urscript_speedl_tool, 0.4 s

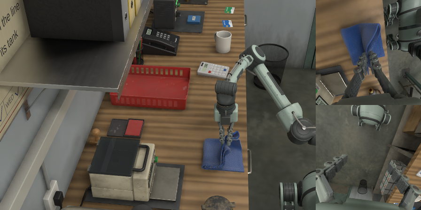R 765 1013 1683, 0 100 0, -99 0 14, 116. L 228 1155 1258, 6 100 -1, 99 -6 -14, 7. Camera 1256, -2 61 79, 100 3 0

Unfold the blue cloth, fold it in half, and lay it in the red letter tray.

speedl(in_tool([0.000, 0.000, 0.000, 0.00, 0.00, 0.00]), a=5) # right
rq_move(0) # right
speedl(in_tool([0.000, -0.096, -0.043, -0.14, 0.00, 0.00]), a=5) # left
rq_move(246) # left
